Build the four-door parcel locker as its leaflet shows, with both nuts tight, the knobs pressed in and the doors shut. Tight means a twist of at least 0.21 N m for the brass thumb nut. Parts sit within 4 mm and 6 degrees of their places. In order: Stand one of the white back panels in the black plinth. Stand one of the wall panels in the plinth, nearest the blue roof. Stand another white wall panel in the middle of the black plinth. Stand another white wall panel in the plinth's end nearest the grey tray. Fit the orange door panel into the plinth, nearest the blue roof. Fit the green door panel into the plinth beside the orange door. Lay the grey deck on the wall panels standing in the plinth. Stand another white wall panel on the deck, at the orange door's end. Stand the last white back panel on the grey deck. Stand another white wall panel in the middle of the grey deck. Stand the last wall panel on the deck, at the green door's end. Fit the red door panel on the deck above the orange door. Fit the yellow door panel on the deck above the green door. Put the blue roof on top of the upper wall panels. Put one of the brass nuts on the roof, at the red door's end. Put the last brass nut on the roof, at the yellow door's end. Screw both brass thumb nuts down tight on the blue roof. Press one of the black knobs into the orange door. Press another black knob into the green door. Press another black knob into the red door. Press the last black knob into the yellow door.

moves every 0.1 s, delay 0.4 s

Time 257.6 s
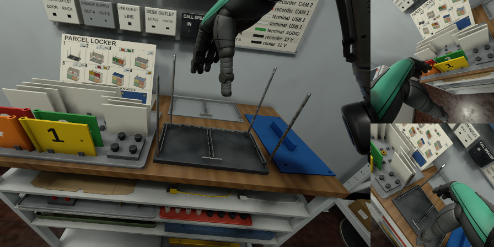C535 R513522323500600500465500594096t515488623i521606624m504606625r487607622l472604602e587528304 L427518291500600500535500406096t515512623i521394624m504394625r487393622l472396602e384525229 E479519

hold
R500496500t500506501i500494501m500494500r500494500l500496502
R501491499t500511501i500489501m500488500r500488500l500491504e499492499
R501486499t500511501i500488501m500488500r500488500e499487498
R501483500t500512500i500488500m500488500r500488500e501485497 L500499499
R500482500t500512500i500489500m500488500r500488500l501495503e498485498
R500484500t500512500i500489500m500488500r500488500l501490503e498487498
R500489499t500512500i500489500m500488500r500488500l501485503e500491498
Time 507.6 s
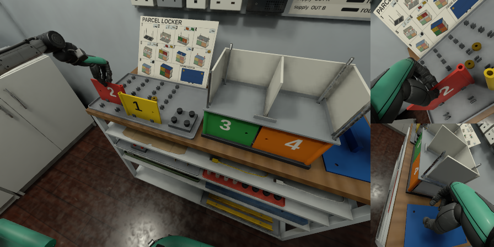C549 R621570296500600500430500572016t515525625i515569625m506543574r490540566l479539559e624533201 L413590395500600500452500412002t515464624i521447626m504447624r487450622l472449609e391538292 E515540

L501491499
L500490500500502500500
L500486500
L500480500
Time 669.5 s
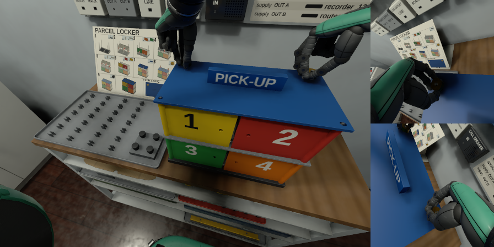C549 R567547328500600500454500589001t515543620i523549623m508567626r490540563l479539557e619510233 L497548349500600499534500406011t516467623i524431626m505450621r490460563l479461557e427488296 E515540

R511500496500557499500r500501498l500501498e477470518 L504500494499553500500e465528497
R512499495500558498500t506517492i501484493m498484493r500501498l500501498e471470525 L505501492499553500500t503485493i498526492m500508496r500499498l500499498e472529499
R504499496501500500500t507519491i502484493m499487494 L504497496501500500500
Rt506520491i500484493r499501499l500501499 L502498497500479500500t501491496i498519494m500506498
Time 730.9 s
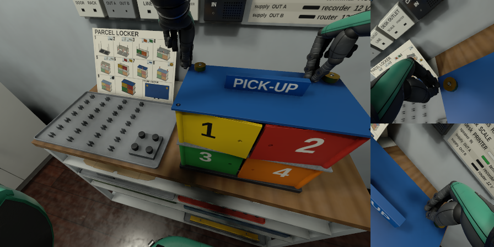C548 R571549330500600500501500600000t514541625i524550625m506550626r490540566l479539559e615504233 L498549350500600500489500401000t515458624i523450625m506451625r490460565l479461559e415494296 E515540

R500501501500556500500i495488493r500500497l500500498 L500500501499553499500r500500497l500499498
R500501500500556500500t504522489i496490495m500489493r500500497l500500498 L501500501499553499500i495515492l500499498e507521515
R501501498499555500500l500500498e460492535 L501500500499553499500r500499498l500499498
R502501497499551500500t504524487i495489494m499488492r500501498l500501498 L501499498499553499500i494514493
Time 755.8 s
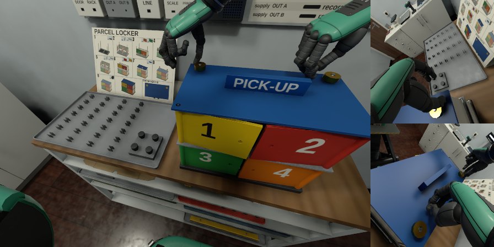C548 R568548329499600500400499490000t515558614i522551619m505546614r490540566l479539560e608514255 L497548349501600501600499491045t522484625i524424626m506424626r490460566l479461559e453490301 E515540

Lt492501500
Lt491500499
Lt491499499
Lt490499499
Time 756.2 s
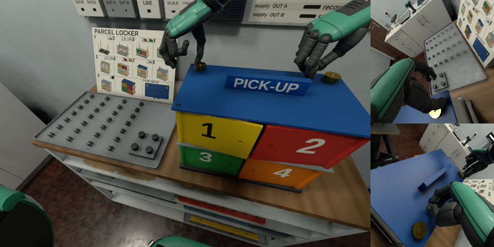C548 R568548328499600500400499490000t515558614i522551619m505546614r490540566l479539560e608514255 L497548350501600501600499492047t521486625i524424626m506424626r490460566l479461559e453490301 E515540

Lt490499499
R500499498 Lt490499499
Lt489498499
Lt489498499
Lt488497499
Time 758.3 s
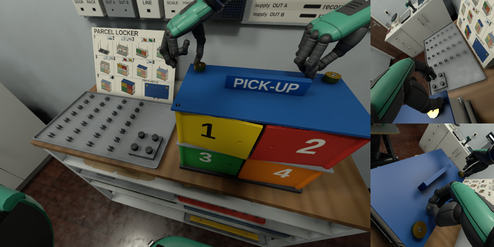C549 R568548328499600500400499490000t515558614i522551619m505546614r490540566l479539560e608514254 L498548350501600501600499493044t516482624i524424626m506424626r490460566l479461559e453490301 E515540

Lt485494498
Lt485494497
hold
hold
hold
hold
hold
hold
Lt485496498
hold
hold
hold
hold
hold
hold
hold
hold
hold
hold
hold
hold
hold
Lt485497498
hold
hold
hold
Lt486497498
hold
hold
hold
hold
hold
Lt487497498
hold
hold
hold
hold
hold
hold
hold
Lt488498498
hold
hold
hold
hold
hold
hold
Lt488498499
hold
hold
hold
hold
Lt489498499
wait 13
Lt489499498
hold
hold
hold
hold
hold
hold
hold
Lt489498499
hold
hold
hold
hold
hold
hold
hold
Lt489499500
hold
hold
hold
hold
Lt489499498
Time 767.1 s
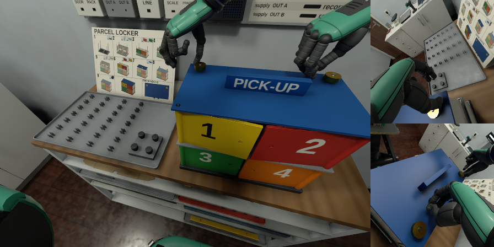C548 R568548328499600500400499490000t515558614i522551619m505546614r490540566l479539560e608514254 L498548350501600501600499493044t516483624i524424626m506424626r490460566l479461559e453490301 E515540

hold
hold
hold
hold
hold
hold
hold
hold
hold
Lt490499499
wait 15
Lt489499498
hold
hold
hold
Lt489499499
hold
hold
hold
hold
hold
Lt489499500
hold
hold
Lt488499499
hold
hold
hold
hold
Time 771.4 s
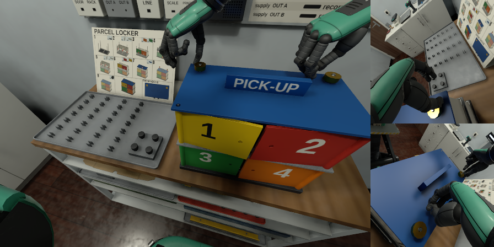C548 R568548328499600500400499490000t515558614i522551619m505546614r490540566l479539560e608514254 L498548350501600501600499493044t516482625i524424626m506424626r490460566l479461559e453490301 E515540

hold
Lt489499498
hold
hold
hold
hold
hold
hold
Lt488500499
hold
hold
hold
hold
hold
hold
hold
Lt488499499
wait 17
Lt488500498
hold
hold
hold
hold
hold
Lt488499499
hold
hold
hold
hold
hold
hold
hold
hold
hold
hold
hold
hold
Lt488499499
hold
hold
hold
hold
hold
hold
hold
hold
hold
hold
hold
hold
Lt488500499
hold
hold
hold
hold
hold
hold
hold
hold
hold
hold
hold
hold
hold
Lt488499498
hold
hold
hold
hold
hold
hold
hold
hold
hold
hold
hold
hold
hold
Lt488500500
hold
hold
hold
Lt488499498
hold
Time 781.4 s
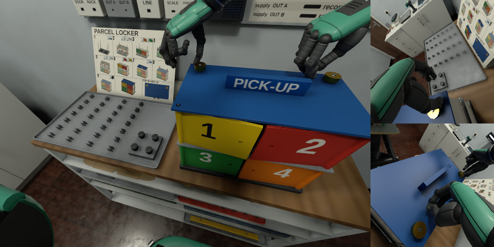C548 R568548328499600500400499490000t515558614i522551619m505546614r490540566l479539560e608514254 L498548350501600501600499493044t516483624i524424626m506424626r490460566l479461559e453490301 E515540

hold
hold
hold
hold
hold
hold
hold
hold
hold
hold
hold
Lt488500499
Lt488500498
hold
hold
hold
hold
Lt488500499
hold
hold
hold
hold
hold
Lt488500499
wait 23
Lt487499500
hold
hold
hold
Lt488500498
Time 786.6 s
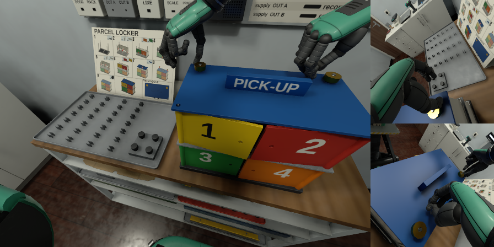C548 R568548328499600500400499490000t515558614i522551619m505546614r490540566l479539560e608514254 L498548350501600501600499493044t516483624i524424626m506424626r490460566l479461559e453490301 E515540

hold
hold
Lt488500498
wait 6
Lt489500498
hold
hold
hold
hold
hold
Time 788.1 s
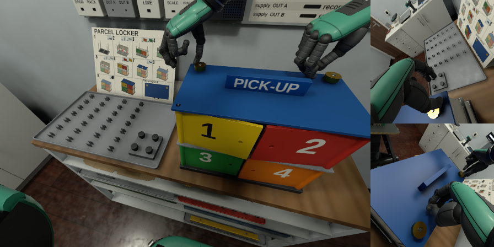C548 R568548328499600500400499490000t515558614i522551619m505546614r490540566l479539560e608514254 L498548350501600501600499493043t516482624i524424626m506424626r490460566l479461559e453490301 E515540

hold
hold
Lt488501500
hold
hold
hold
hold
hold
hold
hold
Lt489501498
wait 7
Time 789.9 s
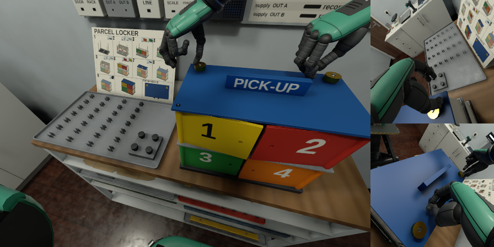C548 R568548328499600500400499490000t515558614i522551619m505546614r490540566l479539560e608514254 L497548350501600501600499493044t516483625i524424626m506424626r490460566l479461559e453490301 E515540

hold
hold
hold
hold
hold
Lt489501500
hold
hold
hold
hold
hold
hold
hold
Lt489502498
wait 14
Lt489501500
hold
hold
hold
hold
hold
hold
Lt490501499
Lt490501498
hold
hold
Lt490502499
hold
hold
hold
hold
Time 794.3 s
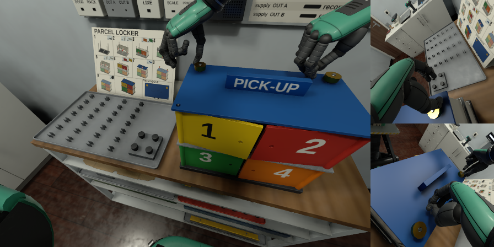C548 R568548328499600500400499490000t515558614i522551619m505546614r490540566l479539560e608514254 L497548350501600501600499493044t516483625i524424626m506424626r490460566l479461559e453490301 E515540

hold
hold
hold
hold
hold
hold
hold
Lt489502500
hold
hold
hold
hold
hold
hold
hold
Lt490502499
Lt490502498
hold
hold
hold
hold
hold
hold
hold
hold
hold
hold
Lt489502500
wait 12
Lt490502499
Lt490502498
hold
hold
hold
hold
hold
hold
hold
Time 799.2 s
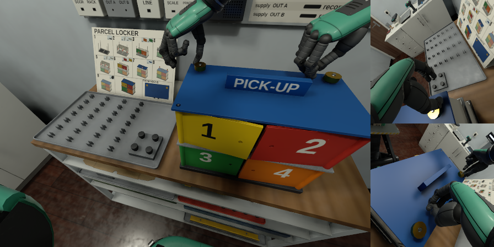C548 R568548328499600500400499490000t515558614i522551619m505546614r490540566l479539560e608514254 L497548350501600501600499493044t516483624i524424626m506424626r490460566l479461559e453490301 E515540

Lt489502500
hold
hold
hold
hold
hold
hold
hold
hold
hold
hold
Lt490502499
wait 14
Lt490503499
hold
hold
hold
hold
hold
hold
hold
hold
hold
hold
hold
hold
R500494498t500472511i501512505m501518511 L500490497499501500500t490504499i500498500m500498500
R500489498t500466511i501519506m501524512 L501481498t490505499
R500486498t500462510i502524506m501524510 L503478498500505500500t490505499
R502487498500501499500t500459510m501530510 L506483496500509500500
R505490499500502499500 L507491497500513500500t505499501
R509493500500504500500t500460511i502525506m501530512 L508497497500516500500t508498501
R512495500500505500500 L508499496500518500500t507497501
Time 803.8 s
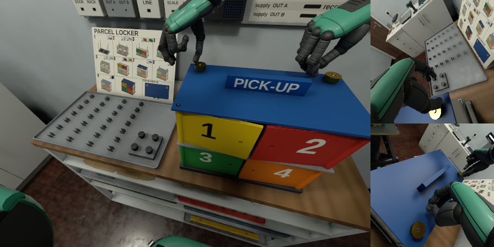C549 R568546328499600500400499490000t515558614i522549619m505545614r490540566l479539560e608514254 L497545350501600500600499493046t514484624i524423626m506422626r490460566l479461559e453490300 E515540

R514495498500506500500m501528512 L509499495500518500500t504498500e495493495
R515497497500506500500 L509500494500518500500e495493495
R515501498500506500500 L509500493500517500500
R513505499500506500500 L509500494500517500500
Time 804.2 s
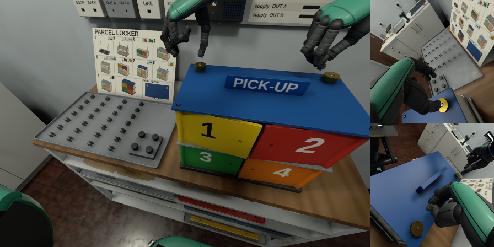C548 R570542328500600500400500493000t515557613i522550619m505547613r490540566l479539560e608513255 L500541349500600500597500476049t511486624i524422626m506422626r490460566l479461559e453488299 E515540

R510507500500504499500 L509501495500517500500
R507509500500503499500 L507501496500516500500
R505510500 L505502497500514500500
R502510500e502501496 L504508497500509500500
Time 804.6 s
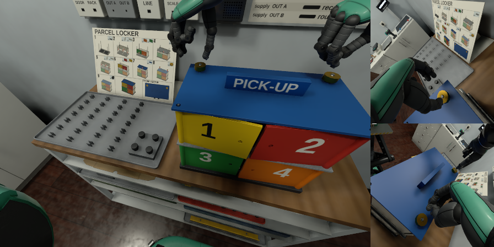C548 R576541328500600500400500502000t515557613i522550619m505547613r490540566l479539560e610513252 L504541347500600500588500453047t515484624i524422626m506422626r490460566l479461559e450486298 E515540

R500509500 L504514498500505500500
R500507500 L502516499
R501507500 L500513500
R502507500 L500509500
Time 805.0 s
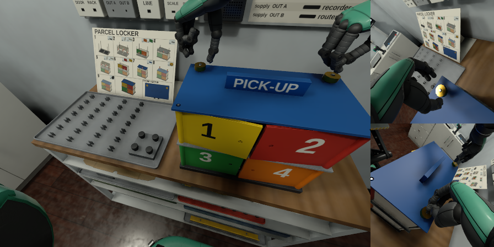C548 R579545328501600500400501507000t515557613i522550619m505547613r490540566l479539560e612515250 L507542345500600499575500434047t515484624i524422626m506422626r490460566l479461559e447485297 E515540

Ri502525507
hold
hold
hold
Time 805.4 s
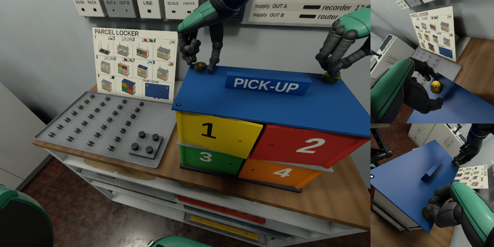C548 R579547328500600500400500506000t515557613i522549618m505547613r490540566l479539560e612515249 L508547345500600499572500431047t515484624i524422626m506422626r490460566l479461559e447486299 E515540

hold
L502499501
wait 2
L501500501
Le500498498
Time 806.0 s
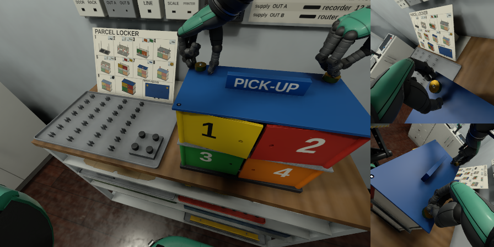C548 R579547328500600500400500506000t515557613i522549618m505547613r490540566l479539560e613515249 L508548345500600500572500431047t515484624i524422626m506422626r490460566l479461559e447487299 E515540

hold
hold
hold
hold
hold
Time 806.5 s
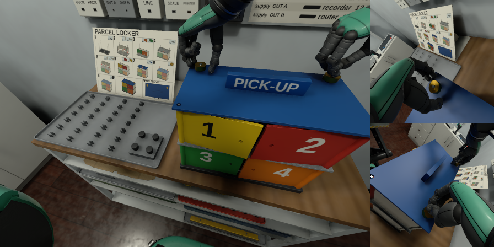C548 R579547328500600500400500506000t515557613i522549618m505547613r490540566l479539560e613515249 L508548345500600500572500431047t515484624i524422626m506422626r490460566l479461559e448487299 E515540

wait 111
R502502500t500467511i502520507m501523512
R503497500i502519507m501520511
R503493501t500462511i503525507m501523511
R502490501500501501500t500457511i502529506m501531512
R500489501t500458511i503530506m501532511
R499491500t498448511i502533506m501539512
R499495500t499448507i500534503m501537509
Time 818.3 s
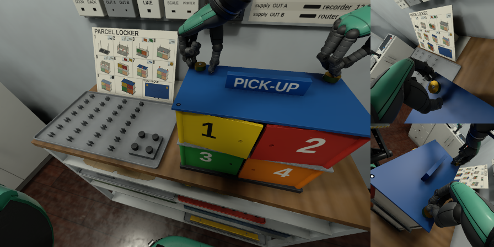C548 R580546327501600500400501506000t515557614i522550619m505547613r490540566l479539560e612514249 L508548345500600499572500431047t515484624i524422626m506422626r490460566l479461559e448486298 E515540

Rt500472500i499524500m501525501
Rt501484499
hold
Rm500503500
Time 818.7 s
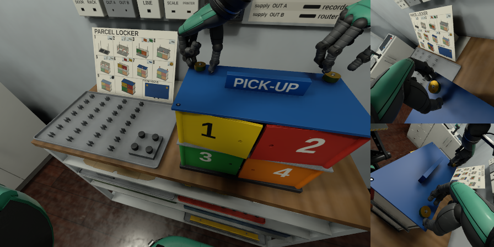C548 R580542328500600500400500507051t514514625i525581626m506581625r490540566l479539560e612514250 L508548345500600500572500431047t515484624i524422626m506422626r490460566l479461559e448486298 E515540

hold
hold
R499503500t500506500i500495500m500493500
R499507500t500512500i500489500m500488500
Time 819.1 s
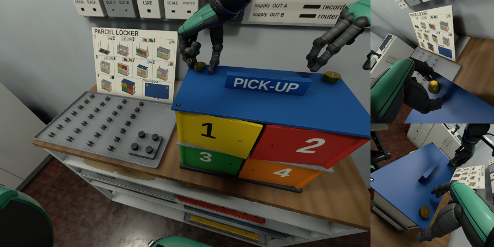C548 R580542328500600500400500507094t515492624i524601625m507601625r490540566l479539560e611513250 L508548345500600499572500431047t515484624i524422626m506422626r490460566l479461559e448486298 E515540

R499510499t500512500i500489500m500488500
R499510499t500511500i500490500m500488500
R499510499t500512500i500489500m500488500
R499509500t500506500i500489500m500495500
R499505500t500504500i500496500m500495500
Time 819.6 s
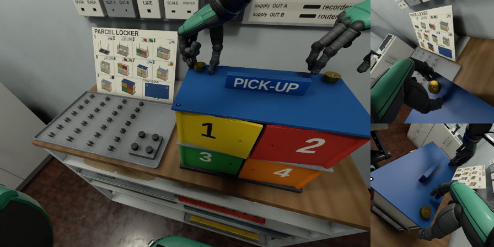C548 R580544328500600500400500507076t515501625i524593626m507592625r490540566l479539560e612514250 L508548345500600499572500431047t515484624i524422626m506422626r490460566l479461559e448486298 E515540

Rt500503500i500497500
Rt500499500i500499500m500499500
Rt500507499i499494499m500497499r500500499l500500499
Rt500502500i500497500m500497500r500500501l501500500 Lt500497500i500504500m500503500
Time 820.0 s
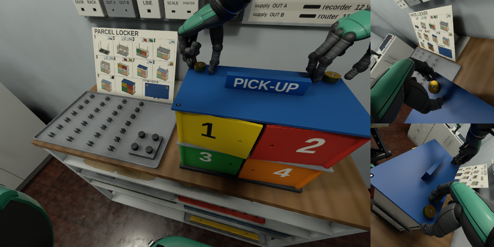C548 R579548328500600500400500507053t515512625i524580626m507581625r490540566l479539560e613516249 L508548345500600499572500431047t515484624i524422626m506422626r490460566l479461559e448486298 E515540

Rt500505500i500495500m500495500e499495499 L498500500501500499500t500495500i500506500m500506500
R500499499500502499500t500504500i500496500m500496500r500500501 L497500501i500506500
R500499499500511499500i500495500m500495500 Lt500496500i500506500m500506500
R500499499500523500500t500504500i500495500m500495500 Lt500496500i500506500m500506500
R501500499501536500500t500504500i500495500m500496500 Lt500496500i500507500m500506500
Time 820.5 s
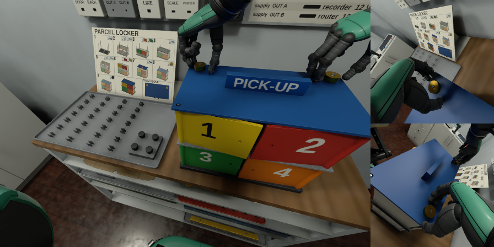C548 R579548328500600500400500507045t515517624i523576625m506577625r490540565l479539559e613516249 L508548345500600499572500431046t515484624i524423626m506422626r490460566l479461559e448486298 E515540

R501500499501546500500t500504500i500495500m500495500 Lt500496500i500507500m500506500
R500499499501551500500t500504500i500495500m500495500e513496462 Lt500496500i500507500m500506500
R499498499501550500500t500504500i500499500m500495500 Lt500496500i500502500m500506500
R499498500501539500500t500504500m500495500 Lt500495500m500501499
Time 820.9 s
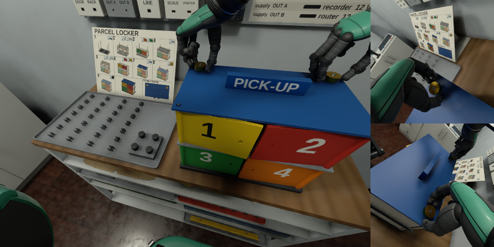C548 R579548327500600500403501523035t515520624i524570625m506571625r490540566l479539560e615515245 L507548345501600500572500431033t515478624i524431626m506430626r490460566l479461559e447486298 E515540

R500499500501526501500t499504500i500501500m499500500 Lt500493498i499507498m500505498
R501500500500519500500t499500500i500499500m500499500e500494493 Lt501480494i498513496m500510495r500499498l500499498
R500500499500518500500t501513497i499492498m500493497r500500498l500501499 Lt503470488i497519493m499517492r500500497l501500497
R499500499500517500500t503524492i498486496m500486494r500500497l500500497 Lt503468487i496519493m499518492l501500497
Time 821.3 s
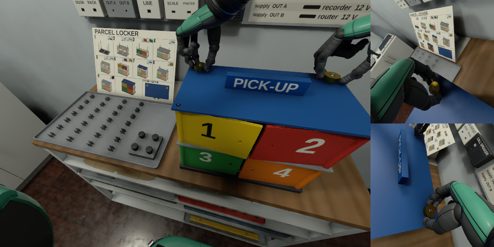C548 R579548327501600500438501578026t516525624i524566626m507566625r490540566l479539560e620514231 L507548346501600500572500431024t515475625i524437626m506435626r490460566l479461559e447486298 E515540

R500500499500519500500t503525492m499486494r500500497 Lt503467487i496519493r500500497l501500498
R500499499500531499500t504523492r500500497l501500497 Lt503468487r500500497l500500498
R500499499500544499500t506524492i498487496m499486495r500500497e491480506 Ll500500498
R500499499500551500500t508527490i497485495m499485494r500500497l501501498 Lr500500497l500500498
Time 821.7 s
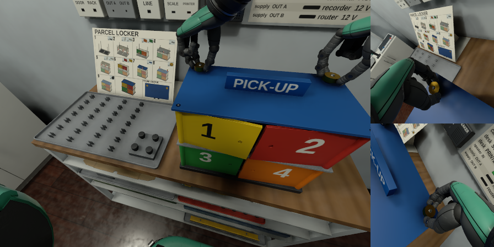C548 R579548328500600500466500594023t514527624i524566626m506566626r490540566l479539559e620512228 L507548346500600500572500431020t516472624i525438626m506436625r490459564l479461558e447486298 E515540

R500499499500553500500t511529488i497484494m499484493r500500497l500500498e480471522
R500500499500553500500t514530488i497484494m499482492r500500497l500500498 Lr500499497l500499498
R499499499500553499500t517529488i496483494m500485493l500500498e470472534
R498498500500553500500t520528488i496482493m501488494r500501498l500501498
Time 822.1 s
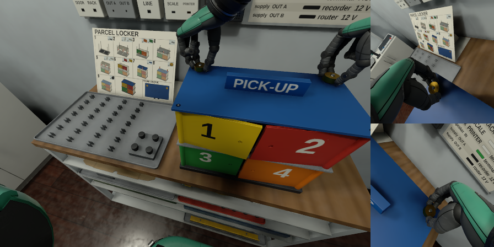C548 R579548327501600500507500600019t510530623i524564625m506564625r490540562l479539556e618508228 L507548346500600500572500431019t515472624i524439626m506436625r490460561l479461555e447486298 E515540

R495498502500553499500t513528489i497482494m500488495e463480540 Lr500499499l500499499
R495498503500553500500e462486540
R494498504500552500500i497483494r499501499l500501499e463492538
R494498503500544500500t511514494i496483494m500490496 Li496520492m499519491r499499499l500499499
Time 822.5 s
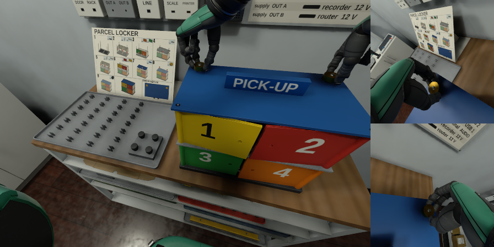C548 R580548327500600500572500569010t505535622i525563625m505558623r491540559l479540553e610498238 L507548346500600500572500431019t515472624i524438626m506436626r490459558l479460552e446486298 E515540

R494498503500533500500t512513495m500488495r499501499
R493498503500518501500i496484494m500486493r500501499
Rt513512495m501484492
R493497503499501501500t514512495i496484494r500501499
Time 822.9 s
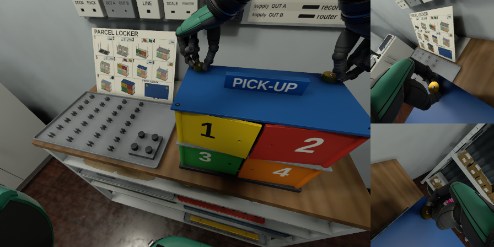C548 R581548327501600501600499503000t505550617i525558624m505555623r490541557l479541552e597492252 L507548346500600501572500431019t515471624i524438626m506436626r490458557l478459552e446486299 E515540

Rm500483492
hold
R493499502t512510496l500501500
R496499500t509499501i499494497m496492495r500499502l500500501
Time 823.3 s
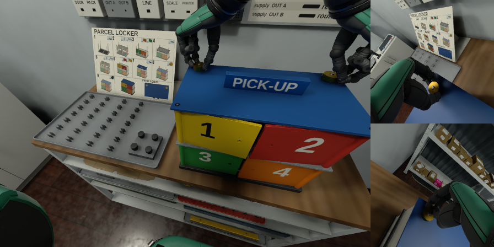C548 R580548327501600501596499472000t504553616i524556625m505557625r490542556l478541551e592493258 L507548346500600501572500431019t515471624i523438626m506436626r490458556l478458551e446486298 E515540

R500499498t504476508i501512501m497511500r500499503l501498505
R500499497t510462509i501520501m498522500r500498508
Rt509461509i500525501m499521501r500499505l501498506
Rt509457507i500517500m499516501l500499504
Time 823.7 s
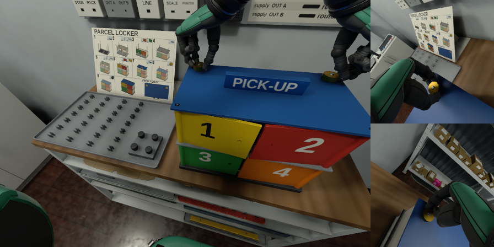C548 R581548327502600500596498471000t504555615i523555625m510556625r490543556l478542551e591493258 L507548346500600501572500431019t515471624i523438626m506436626r490458556l478458551e446486298 E515540

R492502504t510454505m499507500r500500502l500500503
R489502505t509451503r500500502
R487502507t515447502r500500502
R485503509t518447500r500500502
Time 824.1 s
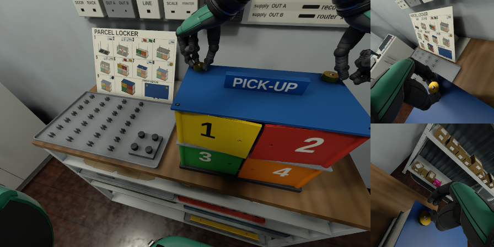C548 R583547325502600500596498471017t508544618i524576626m507577625r490541563l479539557e593493257 L507548346500600501572501431019t515471624i523438626m506436626r490458556l478458551e446486299 E515540

R488506508499498500500t522461497
R495500502500488500500t501508502
R499498498500476501500t494522504e512495484 Li498518493m500516493r500499500
R500498498500462501500t492523503
